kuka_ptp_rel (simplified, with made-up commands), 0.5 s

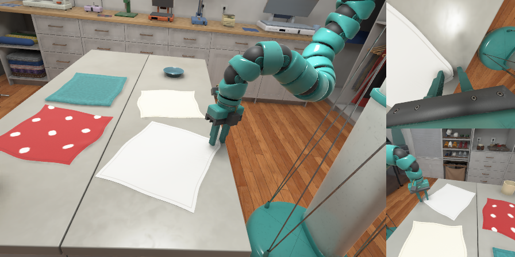R joints -9 11 -32 23 -63 -39 64, 565 110 895, 9 6 -99, -83 -55 -11, 32. Torso joints 717. Camera 701 700 1317, -8 -84 -54, -99 3 10

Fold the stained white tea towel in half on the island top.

PTP_REL {A1 0.35, A2 0.09, A3 0.03, A4 -0.20, A5 0.45, A6 0.02, A7 0.45}
GRIP(21.0)
